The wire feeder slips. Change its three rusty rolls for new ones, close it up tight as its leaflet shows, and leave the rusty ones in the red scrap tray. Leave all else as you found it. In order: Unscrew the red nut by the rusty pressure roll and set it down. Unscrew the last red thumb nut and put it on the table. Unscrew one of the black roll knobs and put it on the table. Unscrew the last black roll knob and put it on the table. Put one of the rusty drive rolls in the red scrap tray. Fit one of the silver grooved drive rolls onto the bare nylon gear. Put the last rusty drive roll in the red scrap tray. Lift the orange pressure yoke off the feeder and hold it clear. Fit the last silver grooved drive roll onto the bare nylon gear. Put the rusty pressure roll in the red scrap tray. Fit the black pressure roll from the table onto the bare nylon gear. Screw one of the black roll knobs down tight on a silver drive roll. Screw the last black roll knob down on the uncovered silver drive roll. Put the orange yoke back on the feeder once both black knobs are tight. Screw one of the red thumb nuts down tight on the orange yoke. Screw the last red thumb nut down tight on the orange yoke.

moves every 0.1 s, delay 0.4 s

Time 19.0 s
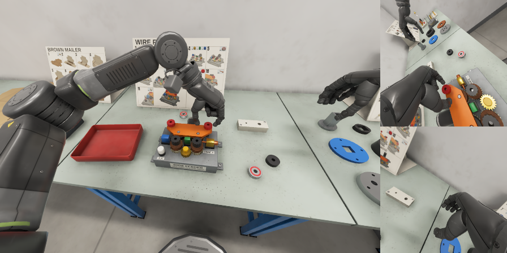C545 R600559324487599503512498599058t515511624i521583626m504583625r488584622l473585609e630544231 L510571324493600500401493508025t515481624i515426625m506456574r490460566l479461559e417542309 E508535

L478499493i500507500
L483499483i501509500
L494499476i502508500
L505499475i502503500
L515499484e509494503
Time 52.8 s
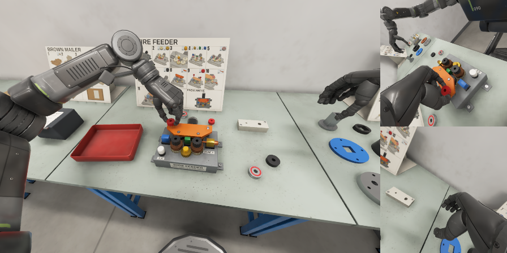C545 R600559324486599503512498599058t515511624i521583626m504583625r488584622l473585609e630544231 L481572329500600500408500538011t515472624i515436625m506456570r490460563l479461557e399542301 E508535

L499499499501450500500t502486496i502516495m500500497r500499498l500499498
L500499499500449500500m500500497l500499498e505479498
L500499499500449500500i502515495m500499498r499499498
L499499499500448500500r499499499l500499499
L499499499501447501500e533472515
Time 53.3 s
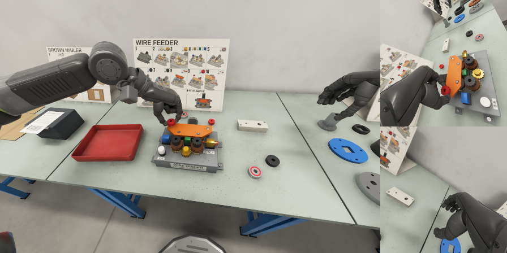C545 R600560324487599503512498599058t515511624i521583626m504583625r488584622l473585609e631544231 L481572329500600500412500453011t514472624i515435626m506456566r490460558l479460553e387536292 E508535

L499499499501447501500i502515496m500499499r500498499
L500499499501446501500
L500499499500446501500e550477517
L500499499499447501500e554467508
L500499499499448501500e555456496
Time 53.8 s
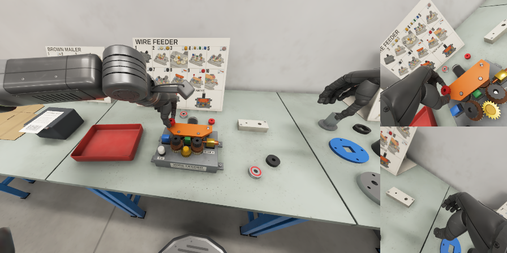C545 R600559324487599503512498599058t515511624i521583626m504583625r488584622l473585609e631544231 L481572329501600499482500402011t515471624i515435625m506455563r490458557l478458551e395525294 E508535

L499499498500447501500e556456490
L499499498500446501500e554468491
L499498499500456501500e543479492
L499496499500475501500
L499495499
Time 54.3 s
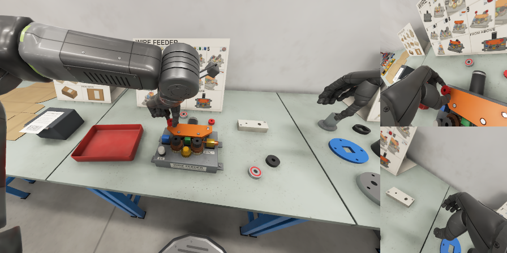C545 R600559324487599503512498599058t515511624i521583626m504583625r488584622l473585609e630544231 L481572329501600500567499426011t515471624i515435625m506455562r490457556l478458551e419510299 E508535

hold
Lt499489497i502514496
Lt499494499i502509498
Lt499495499i501508498m500500501
L499498499m500501502r500501501l501500501
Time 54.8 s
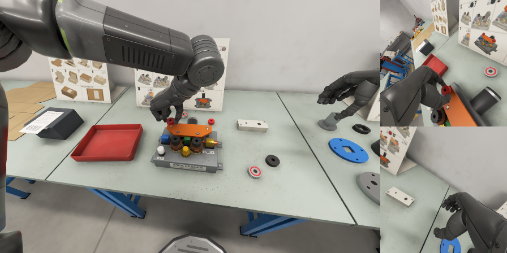C545 R600559324487599503512498599058t515511624i521583626m504583625r488584622l473585609e630544231 L481571329500600501594500467011t516471624i515435626m506455562r490457556l478458551e435500295 E508535

L499493499500502500500i501507498l501501501
L499488499500505500500
L498486502500510499500
L497488506500516499500
L495492512500520500500
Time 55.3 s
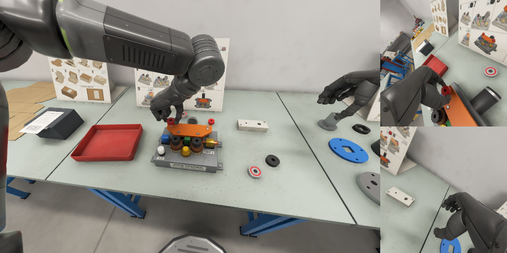C545 R600559324487599503512498599058t515511624i521583626m504583625r488584622l473585609e630544231 L481571329500600500594501467012t515473625i515435626m506455563r490457557l478458551e435500295 E508535

L493496516500520500500e486501498
L493499518500520500500
L494499518500520500500
L494501517500520500500
L494501516501520500500
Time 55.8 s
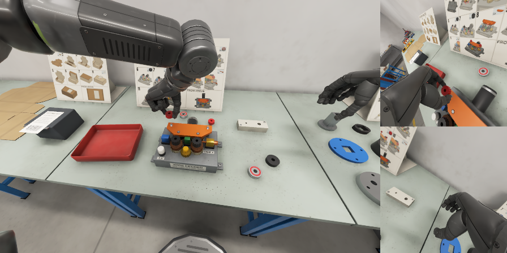C545 R600559324487599503512498599058t515511624i521583626m504583625r488584622l473585609e630544231 L480566333500600500584500445012t515473625i515435625m506456564r490458557l479459552e430499293 E508535

L494503515501520499500
L494505514501520499500
L494507513500520500500e482509500
L495509512500520500500e483510500
L496511511501520500500e482511500
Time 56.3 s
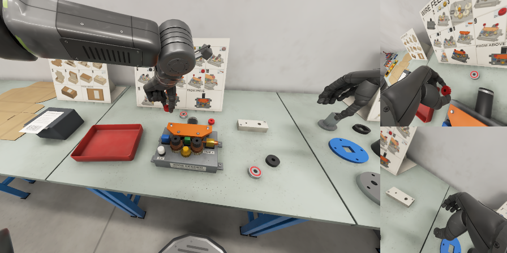C545 R600559324486599503512498599058t515511624i521583626m504583625r488584622l473585609e630544231 L478566342499600500559500420012t515473625i515435625m506456564r490458557l479459552e421501293 E508535

L496513509501520499500
L496514508500520499500t500492498i501508498m500500501r500500501
L496516507500520500500
L497517506500520500500
L497517506500519499500t500494498i501507498
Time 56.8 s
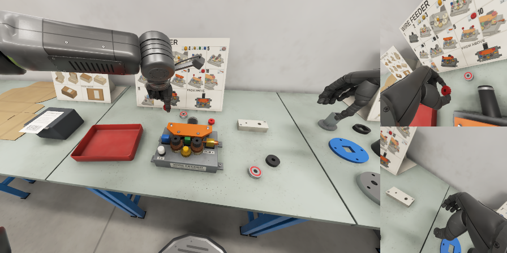C545 R600559324486599503512498599058t515511624i521583626m504583625r488584622l473585609e630544231 L476571348499600500528500404012t515473625i515435625m506456564r490458557l479459552e412506294 E508535

L497517506500519499500e486515500
L497517505501520499500e487514499
L498517503501520500500t500492498
L498518501500519500500t500492499
L498519500500516500500r500500499
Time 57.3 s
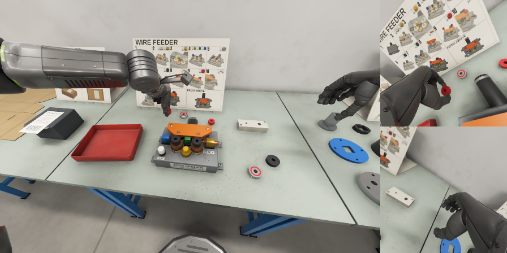C545 R600559324487599503512498599058t515511624i521583626m504583625r488584622l473585609e630544231 L475580352500600499493499400012t515473624i515435625m507456565r490458558l479459552e403515294 E508535

L499518500500512499500
L499514499
L499509499t500494499i501506499
L499504499t500498500i500502500
L500501499500500500500t500501500i500499500
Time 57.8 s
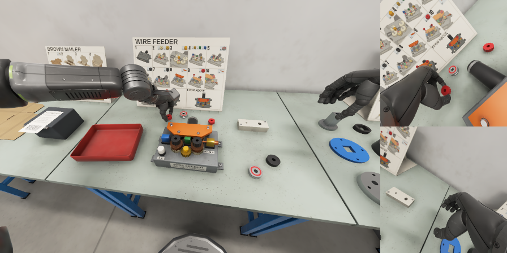C545 R600559324487599503512498599058t515511624i521583626m504583625r488584622l473585609e630544231 L474589354499600500462500407012t515472624i515435625m507456565r490458558l479459552e397522294 E508535

hold
L499499499t500502500i500499500
Lt500502500i500498500
Lt500505500i500495500m500500501r500500501l500500501
Lm500502503r500502503l500502502
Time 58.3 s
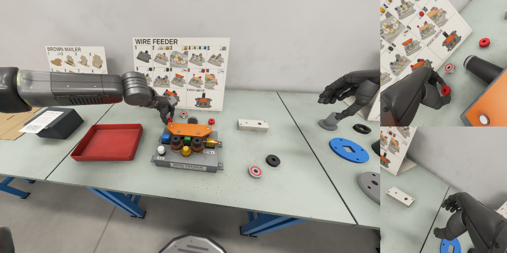C545 R600559324487599503512498599058t515511624i521583626m504583625r488584622l473585609e630544231 L475593354500600500459500409014t515474625i515433626m507456565r490458557l479459552e396525295 E508535

Lm500500506r500501506l500501505
Lm500500506r500501505
Lm500499506r500500504l500501503
Lm500500502l501501502
Lm500500502r500500502l500500502
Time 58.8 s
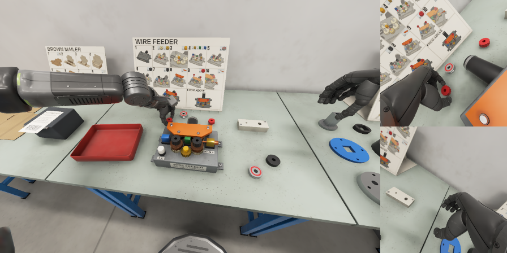C545 R600559324487599503512498599058t515511624i521583626m504583625r488584622l473585609e630544231 L474593354500600500459500409020t515478625i515429625m507457567r490459559l479460553e396525295 E508535

Lr500500502
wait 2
L500490499500503500500l501500501
L500480499500507500500
L499474499501513500500e495493493
L499474498501517500500
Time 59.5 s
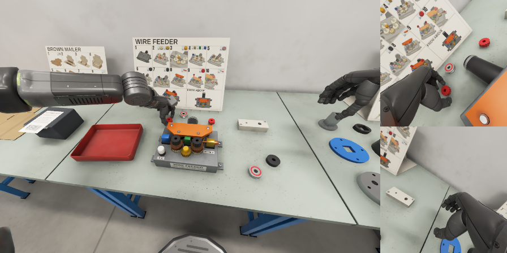C545 R600559324487599503512498599058t515511624i521583626m504583625r488584622l473585609e630544231 L474593354500600500459500409022t515479625i515428626m507456574r490460566l478461559e396525295 E508535

L500475495500520500500
L501475493500521500500
L501476491500520499500
L502476490500520499500
L502478489500521500500
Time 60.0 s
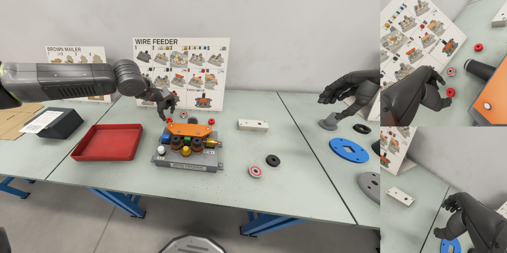C545 R600559324487599503512498599058t515511624i521583626m504583625r488584622l473585609e630544231 L475584353500600500445500416022t515479625i515428626m507456574r490460566l479461560e394523293 E508535

L503480488500521500500
L503483486500521500500e500502501
L503485484500520500500e501500501
L504488482499520500500
L505492480499521500500
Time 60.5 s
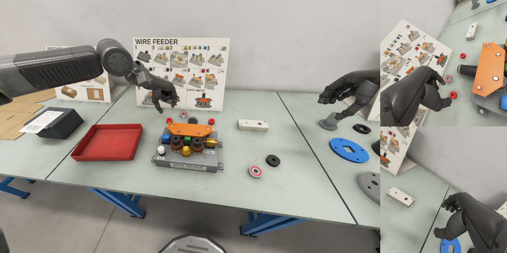C545 R600559324487599503512498599058t515511624i521583626m504583625r488584622l473585609e631544231 L476573349500600500419500441022t515479625i515428626m507456574r490460566l479461560e391525291 E508535

L506495479500521500500
L506497477500520500500
L506498476500520500500
L506498475500520500500e504502504
L506499475500520500500e504502504
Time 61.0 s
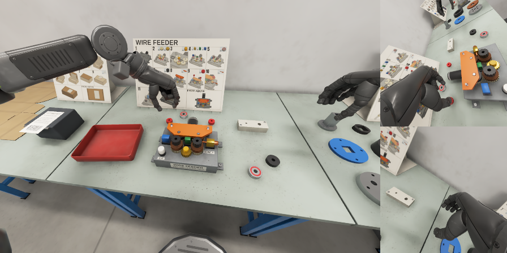C545 R600560324487599503512498599058t515511624i521583626m504583625r488584622l473585609e631544231 L478567341500600500404500473022t515479625i515428626m507456574r490460566l479461560e392527292 E508535

L506499475499520500500e506501505
L506500475499521500500
L506499476500520500500
L506499476500520500500
L506499475500520500500
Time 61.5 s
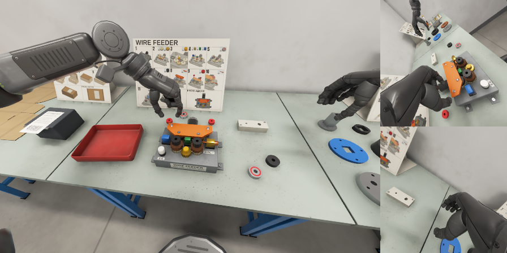C545 R600560324487599503512498599058t515511624i521583626m504583625r488584622l473585609e631544231 L481566330500600501400500508022t515479625i515428626m507456574r490460566l479461560e393529294 E508535

L506499475499521500500
L506501477499520500500e511501508
L503509485500515500500e508502506
L501516493500510500500t500496500i499503500
L499519498500505500500t501494500i500505500
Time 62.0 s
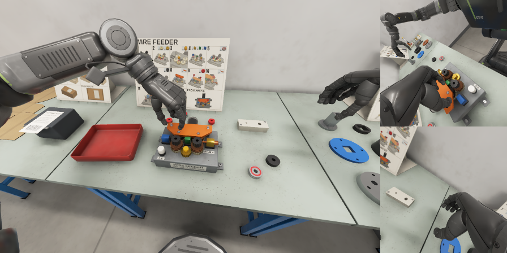C545 R600559324487599503512498599058t515511624i521583626m504583625r488584622l473585609e630544231 L484566318500600501410500543022t515479625i515428626m507456574r490460566l479461560e396530297 E508535

L499517499t500494500i500505500
L499510499t500494500i500506500
Lt500495500i500506500
Lt500500499i500506500
Lt500497499i500503499
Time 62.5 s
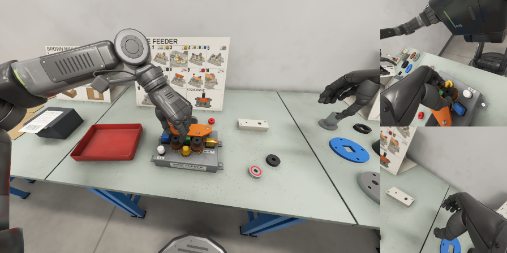C545 R600559323487599503512498599058t515511624i521583626m504583625r488584622l473585609e630544231 L486571311500600500422500563018t515476625i515430626m507456574r490460566l479461560e399532299 E508535

Lt500491497i501508497m500500499r500500499l500500499
Lt501485496i502512496m500500497r500500497l500500497
Lt501483496i502514496
L499499499500491500500m500500497r500500497l501500497
L499499499500475500500t501485496m500500497r500500497l501500498e482494486
L499499499500462500500m500500497l501500498
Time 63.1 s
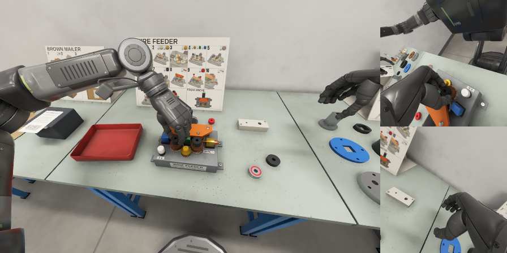C545 R600559323487599503512498599058t515511624i521583626m504583625r488584622l473585609e630544231 L486574311500600500422500563012t515473624i515436625m507456574r490460566l479461560e399533300 E508535

L499499499500457499500m500500497r500500497l500500498
L498499499500465500500t501492498i501507498m500500499r500500499l500500499e484488482
L497498499500482501500t501500500i500501500m500500502r500500501l500500501
L496497500501495503500t501502500i500499500m500500502
L495497500501500504500t501503500
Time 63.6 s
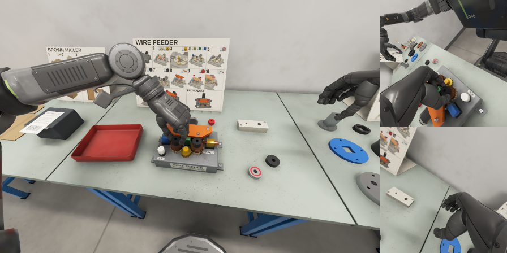C545 R600560324487599503512498599058t515511624i521583626m504583625r488584622l473585609e630544231 L486574311499600500407499538010t514471624i515436625m507456569r491460561l480461555e393532296 E508535

L494497499500500504500t500503500i500500499
L495498499500500503500t500503500i500500499
L493498504500500502500t501508500i501496499m500500502r500500502l500500502
L490498512t501507500i501496499
L484498515m499500504
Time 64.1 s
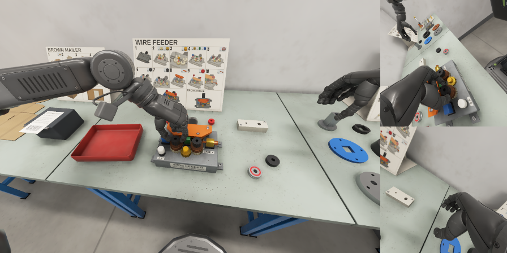C545 R600560324486599503512498599058t515511624i521583626m504583625r488584622l473585609e630544231 L485574311496600500400496507014t514472624i515432626m507456569r491460562l479461556e389528291 E508535

L479499510r499500502l500500502
L477499499i500506499
L479499488i500509499m500500501r500500502
L488499479i501510499r500500501l500500501e490498488
L499499472i502508500e496495493
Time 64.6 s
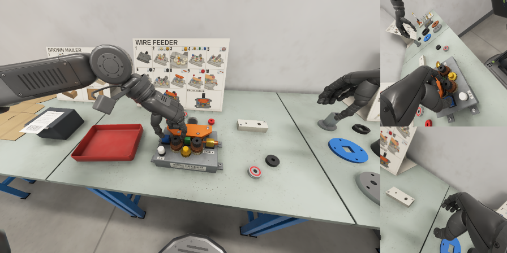C545 R600559324486599503512498599058t515511624i521583626m504583625r488584622l473585609e630544231 L481573315494600500400494507027t515480624i515420625m507456572r491460564l479461558e389528291 E508535

L511499478
L519500489500501501500i500499501
L520500502i500498501
L517499512
L508499518i500498500
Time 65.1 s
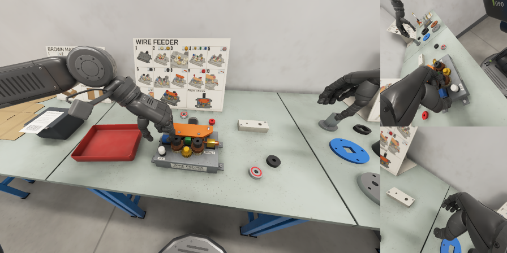C545 R600559324487599503512498599058t515511624i521583626m504583625r488584622l473585609e631544231 L475573310494600500400494506024t515481624i515428624m506456574r490460566l479461559e383529285 E508535

L498499522
L487499518i498501499
L479499510
L476499499i499506500e484503486
L479499487i501508500
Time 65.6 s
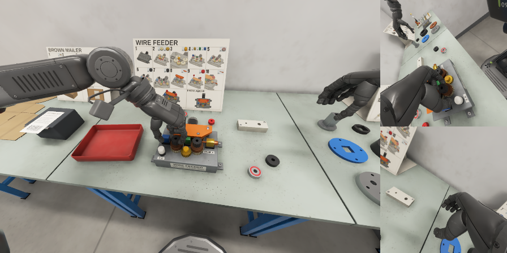C545 R600560324486599503512498599058t515511624i521583626m504583625r488584622l473585609e630544232 L483573311493600500401493508026t515481624i516424626m506456574r490460566l478461560e389527291 E508535

L487498479i502509500
L498499472i502508499
L510499478i501501500
L519499489i500498500
L520500501i500497500
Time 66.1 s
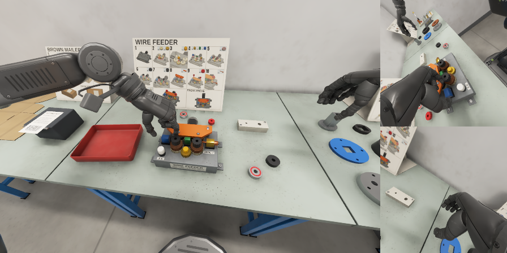C545 R600559324487599503512498599058t515511624i521583626m504583625r488584622l473585609e630544231 L476573315493600501400493506027t515481624i513422625m506456574r490460566l478461560e385529287 E508535

L517500512
L508499518i499498500e512497510
L498498522e505498504
L487499518
L478499511i499503500
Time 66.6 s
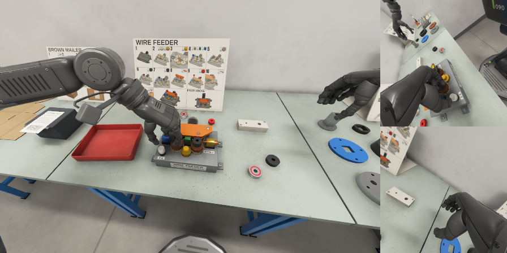C545 R600559324487599503512498599058t515511624i521583626m504583625r488584622l473585609e630544231 L480573308493600500401493507024t515481624i515428625m506456574r490460566l478461560e387528289 E508535

L476499499i500505500
L478499487i501507500
L487499478i502508500
L499500473i502506500
L511499479
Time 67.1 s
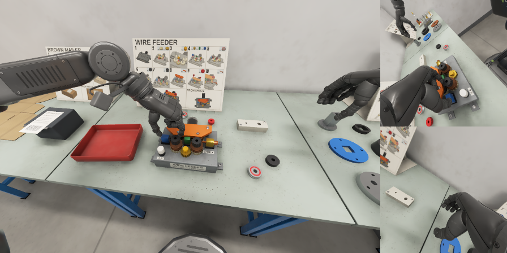C545 R600560324486599503512498599058t515511624i521583626m504583625r488584622l473585609e630544231 L479573316493600500401493507028t515481624i514421625m506456574r490460566l478461560e388528290 E508535

L519499490i500499500
L520500501i499497500e515491512
L517500512
L510498513
L504498509i499498500
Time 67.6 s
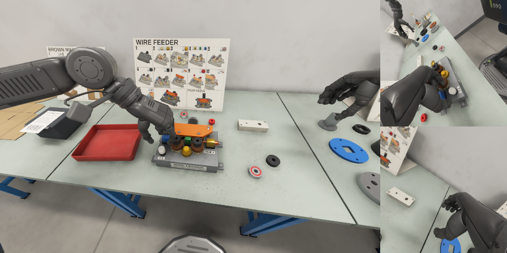C545 R600559324487599504512498599058t515511624i521583626m504583625r488584622l473585609e631544231 L476573308493600501400493507024t515481624i515429625m506456574r490460566l478461560e384529286 E508535

hold
hold
L498499499
L498499500i500502500
L494499508i500503500
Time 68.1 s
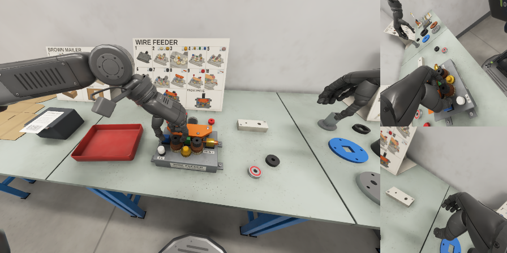C545 R600559324486599503512498599058t515511624i521583626m504583625r488584622l473585609e630544231 L483573311493600500401493507026t515481624i515424625m506456574r490460566l478461560e390527291 E508535

L489499515
L482499513
L478500504i500507499
L478500492i501508499
L483499482e487500486
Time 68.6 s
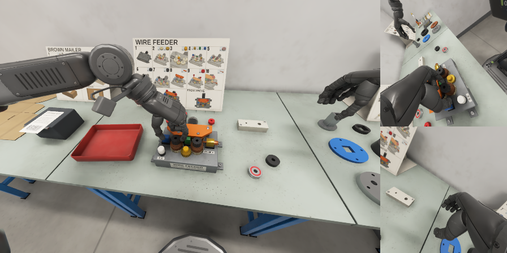C545 R600559324487599503512498599058t515511624i521583626m504583625r488584622l473585609e630544231 L483572312493600500401493507026t515481624i515423626m506456574r490460566l478461560e390527291 E508535

L494499476i502506499
L506499477i501501500
L516499485i500498500
L520499495i499497501
L519500506
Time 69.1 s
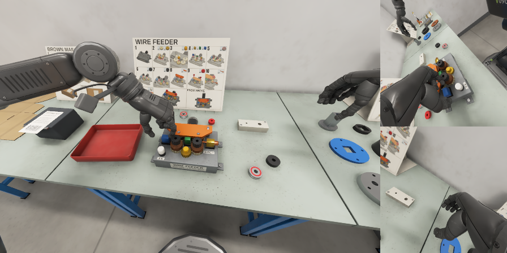C545 R600559324487599503512498599058t515511624i521583626m504583625r488584622l473585609e631544231 L475572313493600500400493507024t515481624i515428625m506456574r490460566l478461560e384530286 E508535

L513499515
L503499521i499497500
L492499522
L482500515e492503494
L476499505i500505500
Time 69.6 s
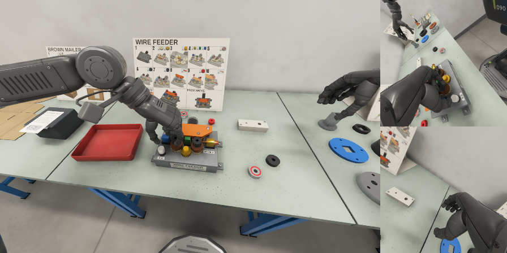C545 R600559324487599503512498599058t515511624i521583626m504583625r488584622l473585609e630544231 L481572308492600500401492507024t515481624i516428625m506456574r490460566l478461560e387527289 E508535

L477499493i500507500
L483499482i501509499
L494499476
L505499475i501503500
L515499485i501499500
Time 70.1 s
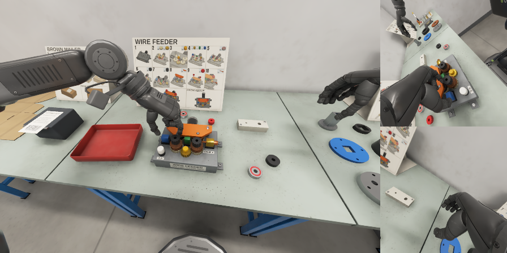C545 R600559324486599503512498599058t515511624i521583626m504583625r488584622l473585609e630544231 L478572316493600500400493507028t515481624i514420625m506456574r490460566l478461560e387528289 E508535

L520499495i500498500
L519500506i500497500e516492513
L513499515e513495511
L503498520i499497501e508498507
L492499522
